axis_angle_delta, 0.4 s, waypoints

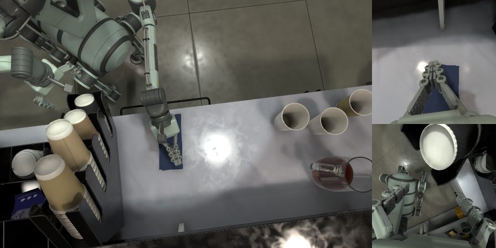R 400 -269 892, 0 0 -100, 0 -100 0, 116. L 820 -222 813, 67 -42 -61, -53 -85 0, 0. Camera 860 -222 1786, -9 12 -99, 79 61 0

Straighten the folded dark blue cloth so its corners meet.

right position: 0.0 0.0 0.0; rotation: -0.85 -0.48 -0.21 0.1
left position: -6.1 5.1 4.6; rotation: 0.46 0.62 -0.64 7.8; gripper: 4.1
